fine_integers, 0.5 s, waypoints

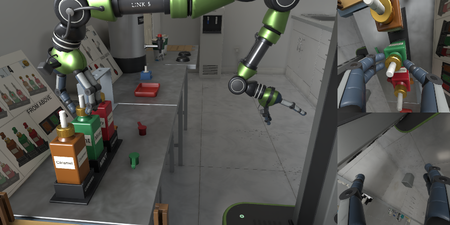R 17 -205 734, -65 -15 -75, 69 -52 -50, 126, tips 0 -75 146, 12 74 147, -12 74 147. L 641 274 956, -18 5 -98, 94 -29 -19, 40, tips 0 29 145, 12 -28 147, -12 -27 147. Base. Camera 348 871 1217, 12 -91 -41, -99 -12 -2
1695,-20536,73421,-23581,-14082,9975,12610,0,-7486,14559,1152,7370,14671,-1152,7369,14672,64073,27401,95603,-24054,-17710,1679,3952,0,2903,14523,1152,-2773,14673,-1151,-2744,14669,0,0,0

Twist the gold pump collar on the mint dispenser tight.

1637,-20594,73378,-23578,-14080,9979,12610,0,-7484,14559,1151,7366,14673,-1152,7366,14673,64241,27180,95610,-22125,-20454,1763,3740,0,2706,14520,1151,-2532,14672,-1151,-2503,14668,34,-47,-2
